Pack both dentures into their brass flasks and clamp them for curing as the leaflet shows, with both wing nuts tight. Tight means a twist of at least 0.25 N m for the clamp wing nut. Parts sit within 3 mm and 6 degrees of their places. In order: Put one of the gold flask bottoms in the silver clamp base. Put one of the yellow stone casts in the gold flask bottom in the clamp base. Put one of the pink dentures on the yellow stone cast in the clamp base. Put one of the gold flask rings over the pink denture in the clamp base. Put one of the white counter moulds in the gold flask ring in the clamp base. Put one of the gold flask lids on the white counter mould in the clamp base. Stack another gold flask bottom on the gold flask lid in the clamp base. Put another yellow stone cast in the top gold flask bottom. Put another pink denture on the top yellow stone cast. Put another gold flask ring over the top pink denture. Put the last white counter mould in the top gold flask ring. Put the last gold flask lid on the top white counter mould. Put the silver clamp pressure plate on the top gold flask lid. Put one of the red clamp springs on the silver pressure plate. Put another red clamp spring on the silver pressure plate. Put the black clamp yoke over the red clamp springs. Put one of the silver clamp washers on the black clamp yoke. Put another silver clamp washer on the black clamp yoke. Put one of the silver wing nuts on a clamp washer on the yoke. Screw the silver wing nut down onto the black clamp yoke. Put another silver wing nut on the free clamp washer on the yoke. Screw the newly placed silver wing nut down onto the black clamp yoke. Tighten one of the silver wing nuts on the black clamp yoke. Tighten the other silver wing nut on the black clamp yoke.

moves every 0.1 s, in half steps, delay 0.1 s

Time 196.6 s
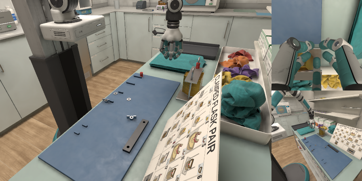C533 R542581460500600500599500514028t500478646i521493647m513517647r487518646l479493647e470447473

R391558547500482500500
R391556547500480502500
R402550543502482502500
R417542536502486500500
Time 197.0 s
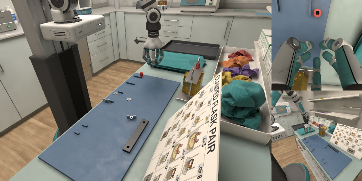C533 R519594470500600499596500528028t500478646i521493647m513517647r487518646l479493647e467443477

R442530525500490500500
R462518515
R481508506500498500500
hold
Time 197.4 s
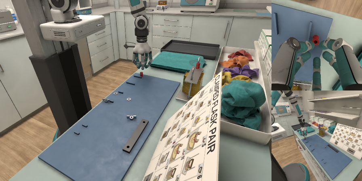C533 R506601476500600500593500536028t500478646i521493647m513517647r487518646l479493647e468444479

hold
hold
R498498500
R498500500
R498512500500498500500
